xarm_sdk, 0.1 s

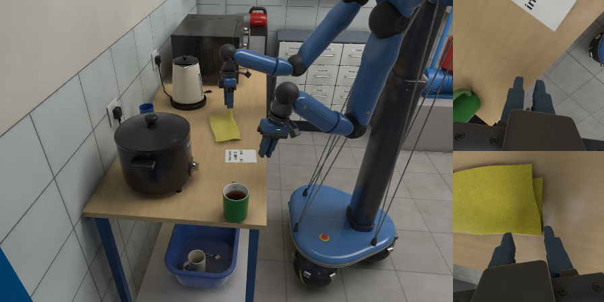R 585 -52 689, -4 18 -98, 32 -93 -18, 41. L 422 354 714, 24 10 -96, -86 -43 -26, 16. Camera 464 1298 1379, 8 -81 -57, -100 -10 0
right.set_servo_cartesian([584.8, -51.7, 689.0, -169.7, -1.2, 18.5])
right.set_gripper_position(373)
left.set_servo_cartesian([421.9, 353.7, 714.3, -164.8, -1.1, -63.6])
left.set_gripper_position(144)

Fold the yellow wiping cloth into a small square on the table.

right.set_servo_cartesian([579.2, -54.5, 687.6, -168.6, -0.4, 12.0])
left.set_servo_cartesian([422.1, 353.6, 714.3, -164.8, -1.1, -63.6])
